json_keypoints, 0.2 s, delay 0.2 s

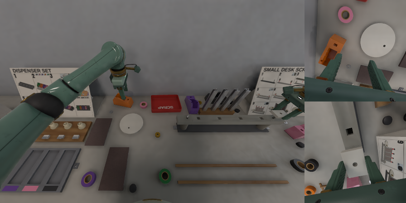R 461 -634 145, 0 0 -100, 100 1 0, 41. L 575 151 174, 0 0 -100, -100 -1 0, 57. Base. Head 0 47. Camera 164 0 548, 68 0 -73, 0 -100 0
{"right": {"points": [461.5, -633.7, 265.1, 430.7, -633.7, 145.1, 492.1, -633.3, 145.1]}, "left": {"points": [575.1, 151.2, 294.0, 536.4, 151.1, 174.1, 613.3, 151.6, 173.9]}, "base": [0.0, 0.0, 0.000], "head": [0.001, 0.821]}

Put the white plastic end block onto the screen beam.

{"right": {"points": [462.3, -633.4, 258.8, 436.5, -633.2, 138.9, 487.9, -632.9, 138.8]}, "left": {"points": [575.2, 151.3, 293.9, 536.4, 151.1, 174.0, 613.3, 151.6, 173.8]}}
